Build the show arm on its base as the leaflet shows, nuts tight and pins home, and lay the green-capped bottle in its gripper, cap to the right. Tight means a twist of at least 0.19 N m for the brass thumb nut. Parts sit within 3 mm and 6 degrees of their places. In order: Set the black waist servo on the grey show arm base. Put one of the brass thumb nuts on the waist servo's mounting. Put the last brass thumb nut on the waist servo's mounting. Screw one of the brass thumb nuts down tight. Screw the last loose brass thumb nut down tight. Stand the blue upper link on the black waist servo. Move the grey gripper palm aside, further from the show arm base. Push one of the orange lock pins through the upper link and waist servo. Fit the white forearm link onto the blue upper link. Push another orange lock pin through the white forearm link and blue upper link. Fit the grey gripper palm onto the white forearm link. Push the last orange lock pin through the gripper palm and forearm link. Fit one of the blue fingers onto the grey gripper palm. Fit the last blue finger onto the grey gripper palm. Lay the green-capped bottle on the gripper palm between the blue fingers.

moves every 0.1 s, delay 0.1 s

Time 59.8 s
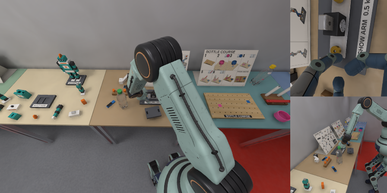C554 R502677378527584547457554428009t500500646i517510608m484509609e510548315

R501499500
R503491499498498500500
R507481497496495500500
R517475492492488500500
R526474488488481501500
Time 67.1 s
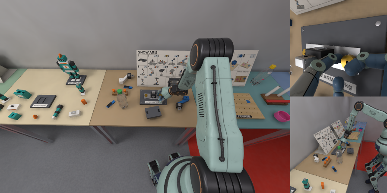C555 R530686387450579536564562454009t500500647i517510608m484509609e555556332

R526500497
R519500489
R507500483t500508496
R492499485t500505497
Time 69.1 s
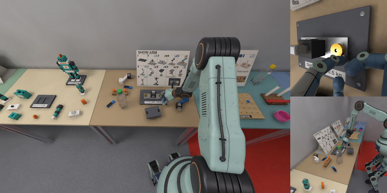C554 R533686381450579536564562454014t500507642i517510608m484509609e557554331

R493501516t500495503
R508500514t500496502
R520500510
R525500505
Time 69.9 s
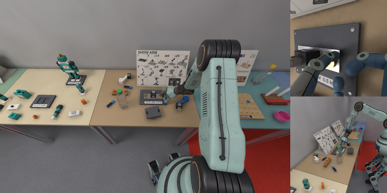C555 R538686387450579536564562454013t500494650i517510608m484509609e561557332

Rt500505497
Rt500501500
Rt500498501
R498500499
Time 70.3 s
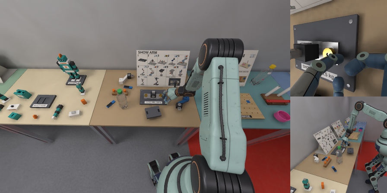C554 R539686384450579536564562454011t500502645i517510608m484509609e561556331

R490501495
R481501492
R474500495
R473501502t500494503
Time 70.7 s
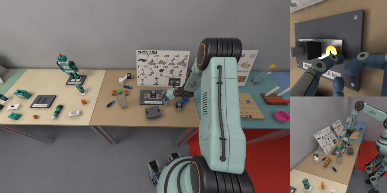C554 R536686382450579536564562454013t500505644i517510608m484509609e559555331

R480501511t500493504
R493500516t500493504
R509500514t500499501
R520500511
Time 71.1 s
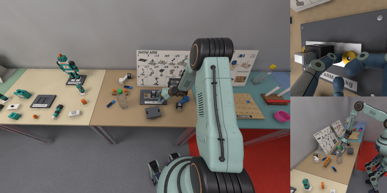C555 R528686384450579536564562454009t500500647i517510608m484509609e554556332

R525500505t500502499
R526500498
R518500489
R507500483t500508496
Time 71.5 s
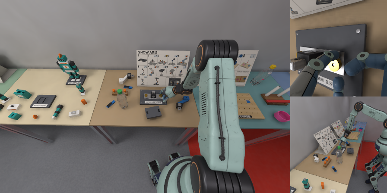C555 R537686388450579536564562454014t500493650i517510608m484509609e560557332

R492499485t500506497
R480500488t500504497
R474500494t500499500
R473501501t500495503
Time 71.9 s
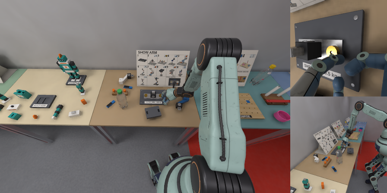C554 R536686382450579536564562454013t500506643i517510608m484509609e559555331

R481501510t500493505
R493501516t500493504
R509500514t500497501
R519500511t500499500
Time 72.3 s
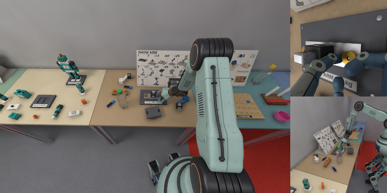C554 R528686384450579536564562454010t500501646i517510608m484509609e554556332

R518500504
R513500496
R508499488
R505499484t500509496
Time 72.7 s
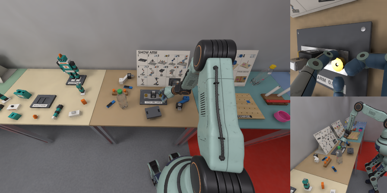C555 R534687387450579536564562454016t500490651i517510608m484509609e558557332

R506499483t500514494
R509499484499500500500t500519492
R515499489t500524491
R519499495t500529488
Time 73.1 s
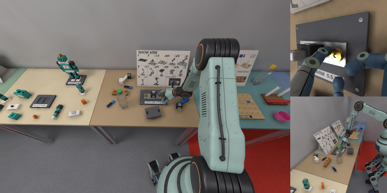C555 R535686383450578536564562454024t500478655i517510608m484509609e559556331

R517502505t500533487
R507505515t500529486
R499506517t500530485
R492508515t500528484
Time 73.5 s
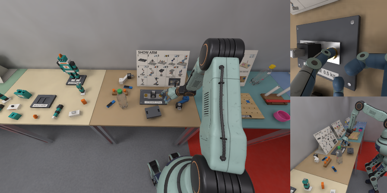C554 R539684386448577536563563455018t500486653i517510608m484509609e562556332

R491510506t500526483
R492511498t500524484
R494512489t500522485
R497512482t500521486
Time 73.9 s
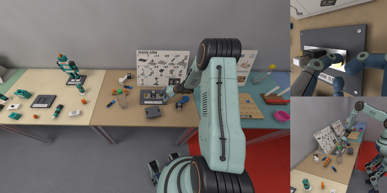C554 R536683388449577537563563455010t500501645i517510608m484509609e559555332

R500512480t500520487
R505510483t500521485
R509510485t500523485
R512509490t500525483
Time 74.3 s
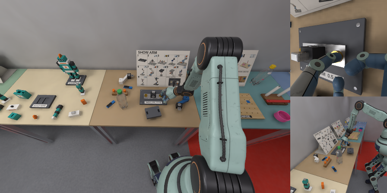C555 R536684385450577538563563455011t500498648i517510608m484509609e560554331

R511508499
R508508509
R502508514t500531480
R497508515t500531479
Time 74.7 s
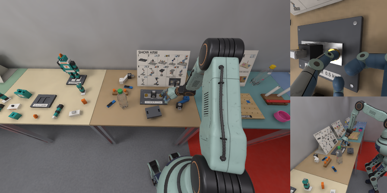C554 R539684386448577536563563455014t500493650i517510608m484509609e562555332

R492507503t500522483
R490500493t500492506
R492499486t500484512
R497500486t500485511
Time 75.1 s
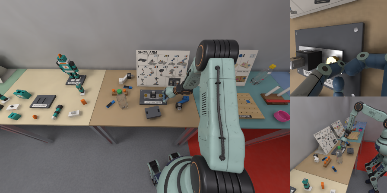C554 R536686387450579536564562454022t500520633i517510608m484509609e559557332

R502500488t500489507
R505501490t500490507
R510501496t500491505
R513501501t500494504
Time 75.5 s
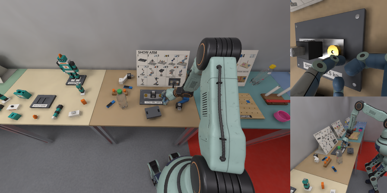C554 R537686382450579536564562454012t500505644i517510608m484509609e560555331

R510501509t500497501
R504500516
R495500517t500501499
R488500513t500501500
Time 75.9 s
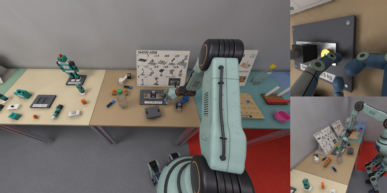C554 R540686384450579536564562454010t500499647i517510608m484509609e562557332

R488500503
R491500493
R493500486
R493501480t500498501
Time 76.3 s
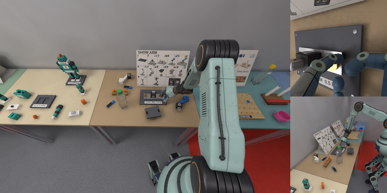C555 R537686388450579536564562454010t500501646i517510608m484509609e559557332

R495501479
R497501479
R501501481t500499500
R504500484
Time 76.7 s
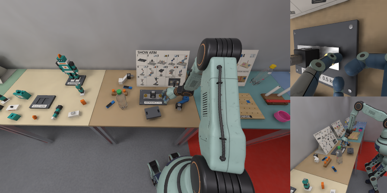C555 R538686385451579538563562453010t500499648i517510608m484509609e559556330

R502500486
Rt500505497
hold
Rt500501500
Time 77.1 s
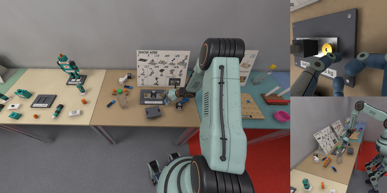C554 R540686382450579536564562454010t500499647i517510608m484509609e562555332

hold
hold
R501500509
R501500518
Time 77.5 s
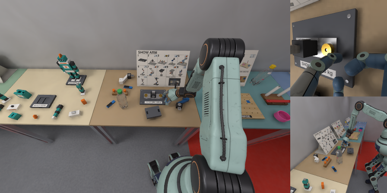C554 R540686382450579536564562454009t500500647i517510608m484509609e562555331

R495500518
R489500513
R488500503
R490500493
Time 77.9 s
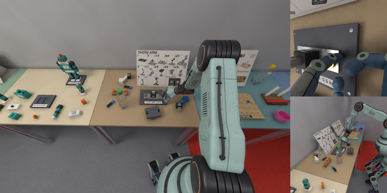C555 R539686388450579536564562454009t500500647i517510608m484509609e560557332

R493500487
R494500481
R497500478
R499499477
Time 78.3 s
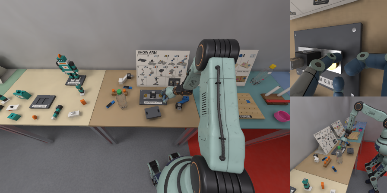C555 R536687386451579537563562453011t500498648i517510608m484509609e558556331

R503499479t500506497
R505498483t500508496
R504497493t500509496
R501499505t500510495
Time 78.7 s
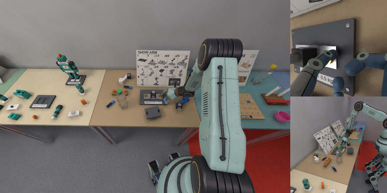C555 R540687384451579538563562452015t500491651i517510608m484509609e561556330

R496500513t500507496
R491501513t500502499
R491500506
R493500500t500497502
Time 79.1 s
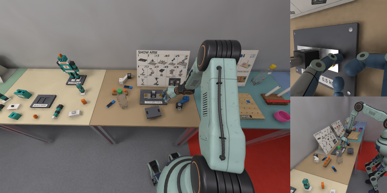C555 R539686388450579536564561454011t500503645i517510608m484509609e560557332

R494500496t500495503
R494501494
R494500492
R493500489t500497502
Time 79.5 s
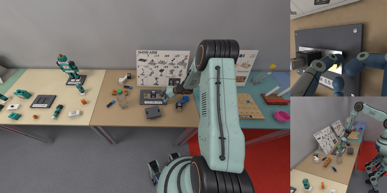C555 R537686388450579536564561454010t500502646i517510608m484509609e559557332

R493500487
R492500485t500497501
hold
R491500486
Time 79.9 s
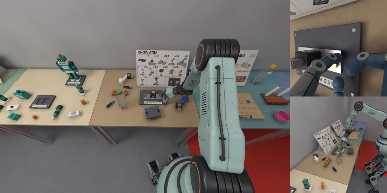C555 R536686387451579538563562453009t500500647i517510608m484509609e558556331

hold
hold
R491500485
R492500484
R493499483
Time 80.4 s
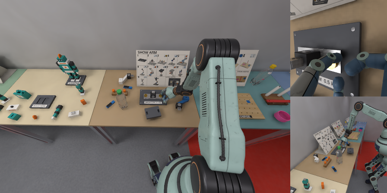C555 R537687386452579538563561453010t500499647i517510608m484509609e558556331

R493499482t500501499
R493499481t500503499
R493498481t500504498
R493498480t500506497
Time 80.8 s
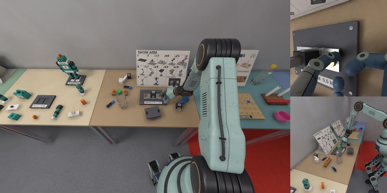C555 R538687386452579538563561452012t500495649i517510608m484509609e559556330

R493498480t500508496
R494498479
R494498479t500510495
hold
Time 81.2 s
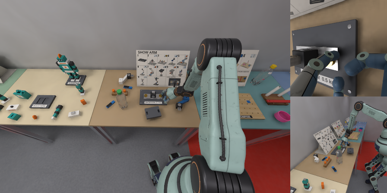C555 R539687385452579539563561452014t500493650i517510608m484509609e559556330

Rt500512494
Rt500513493
Rt500514492
Rt500515492
Rt500516491
Rt500517490
R493499479t500518489
R494499478t500519489
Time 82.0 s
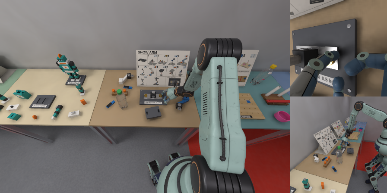C555 R539687384452579539562562452014t500493650i517510608m484509609e560556330

R494499478t500519488
R494501480t500518488
R500499496t500496503
Rt500489507
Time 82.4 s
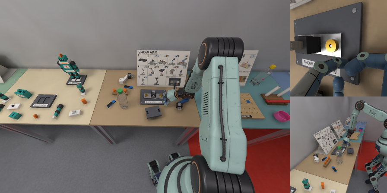C554 R538686380450579536564562454018t500513638i517510608m484509609e561554332

Rt500489508
Rt500494504
hold
Rt500496502
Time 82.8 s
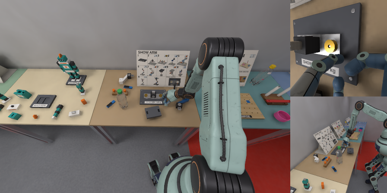C554 R538686380450579536564562454011t500502646i517510608m484509609e561555331

Rt500498501
hold
R502500502
R505500505
R507500511
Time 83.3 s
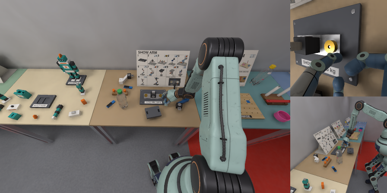C554 R538686380450579536564562454010t500499647i517510608m484509609e561555331

R506500517
R501500519
R493500515
R490500509
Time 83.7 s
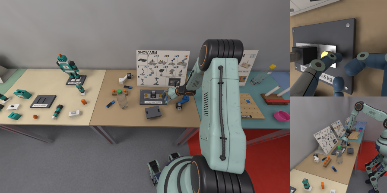C554 R540686387450579536564562454010t500499647i517510608m484509609e562557332

R492500503
R495500498
R495500495
R494500492
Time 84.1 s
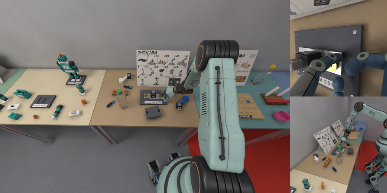C554 R537686389450579536564562454009t500500647i517510608m484509609e560557332

R494500490
R493500487
R492500485
R492501485t500501499
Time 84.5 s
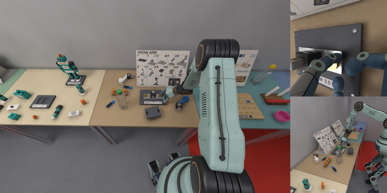C555 R536686387451579537563562453010t500500647i517510608m484509609e559556331

Rt500501499
hold
Rt500502498
Rt500503498
hold
Rt500504498
R491500485
R492500483
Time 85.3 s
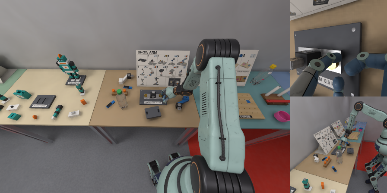C555 R537686387451579538563562453010t500498647i517510608m484509609e558556331

R493500482t500505497
R493500481
R493500481t500507496
R493499480t500509495
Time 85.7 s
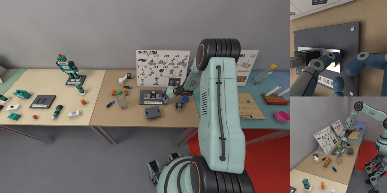C555 R537686386451579538563562453012t500496649i517510608m484509609e559556330

R494499479
R494499478t500512493
hold
R493498479
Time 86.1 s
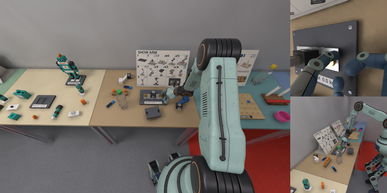C555 R538687385452579539563562452014t500493650i517510608m484509609e559556330

Rt500515491
Rt500516491
Rt500517490
Rt500518489
Rt500519489
R494498483t500520488
R495498489t500521487
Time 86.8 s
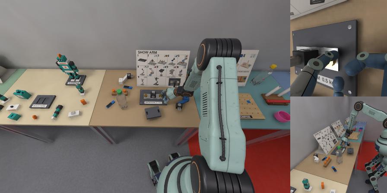C555 R538687385452579539562562452014t500492650i517510608m484509609e559556330

R499499493t500522486
R505499494t500522486
R508490493t500517488
R506474497t500495504
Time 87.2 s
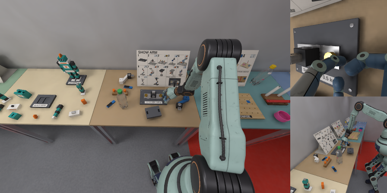C554 R539686386450579536563562453017t500512639i517510608m484509609e561556332

R503471497t500488509
R500484497t500487509
Rt500492505
hold
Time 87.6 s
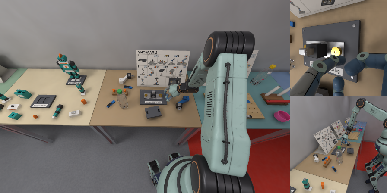C554 R541677384450579536564562454013t500506643i517510608m484509609e561549327

Rt500498501
Rt500495502i501500504m499501503
Rt500475507i508504521m491505520
Rt500452508i529516537m471517537
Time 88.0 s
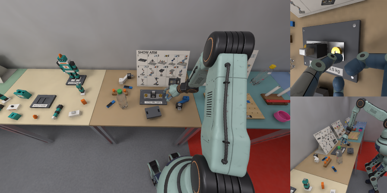C554 R541677384450579536564562454010t500499647i517510609m484509609e561549327

Rt500435501i543525533m457525533
Rt500445494i544526516m456526516
Rt500465492i527516502
Ri512507498m487507498
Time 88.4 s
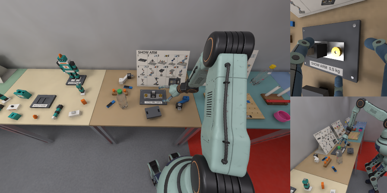C554 R541677384450579536564562454119t500433652i559534649m442534649e561549327

Rm496502499
Rt500499499
R503495498497503501500t500512499i490495499m510494499
R506485495491509502500m511494500
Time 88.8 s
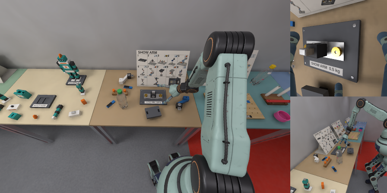C554 R541677384450579536564562454142t500418647i570541647m429541647e561549327

R511476492486516502500t500510499i491495499m509495499
R516471489483521501500t500507500i491494500m509495500
R519476488482525501500t500506500i489493500m510494500
R521488489482527500500t500506500i489494500m510494500
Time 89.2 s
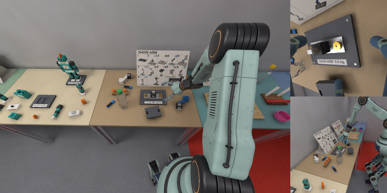C554 R545668381455584531550553431119t500432647i558534646m442534647e561540321

R522500491484528500500t500506500i490494500m509494500
R522506492485529499500t500507500i490494500m510494500
R522508492487529499500t500508500i496497500m509495500
R523508492488530498500t500509500i496498500m504498500
